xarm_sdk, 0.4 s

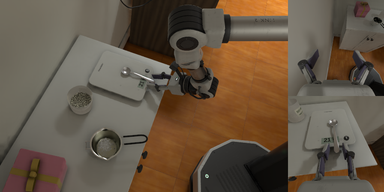R 396 -517 27, 55 -67 -51, -77 -64 0, 38. L 604 314 284, 59 -52 -62, -63 -77 4, 96. Camera 764 -58 963, -29 -39 -88, -90 43 10
right.set_servo_cartesian([396.4, -516.8, 26.9, 179.6, -59.7, -50.1])
right.set_gripper_position(340)
left.set_servo_cartesian([604.0, 313.8, 284.4, 176.5, -51.7, -36.6])
left.set_gripper_position(850)

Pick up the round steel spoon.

right.set_servo_cartesian([397.5, -516.6, 25.5, 179.6, -59.5, -50.1])
right.set_gripper_position(3)
left.set_servo_cartesian([604.1, 313.7, 284.4, 176.6, -51.8, -36.7])
